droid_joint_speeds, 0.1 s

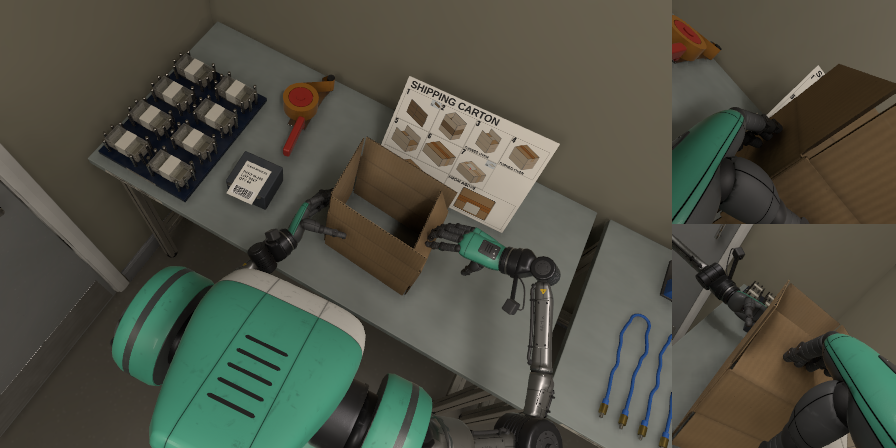R joints 40 57 -31 92 -59 75 111, 465 -205 1042, 4 41 -91, 8 91 41, 96, tips 15 -12 123, 21 102 125, 4 105 125, -12 107 121, -27 102 103. L joints -11 21 -19 113 -33 -4 137, 477 73 974, 52 -86 -2, -86 -52 -1, 96, tips 15 12 123, 21 -109 123, 4 -110 124, -12 -107 122, -28 -104 102. Torso joints 330. Base. Camera -67 -82 2122, 41 12 -91, 44 -90 8

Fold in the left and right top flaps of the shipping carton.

[-0.01, -0.06, -0.07, 0.06, -0.10, -0.04, -0.03, 0.00, 0.000, 0.000, 0.000, 0.001, 0.015, -0.004, -0.010, 0.002, -0.001, 0.000, 0.000, 0.000, 0.000, 0.000, 0.000, 0.00, 0.00, 0.00, 0.00, 0.00, 0.00, 0.00, 0.00, 0.000, 0.000, 0.000, 0.000, 0.000, 0.000, 0.000, 0.000, 0.000, 0.000, 0.000, 0.000, 0.000, 0.000, 0.000, 0.000, 0.000, 0.000, 0.00]
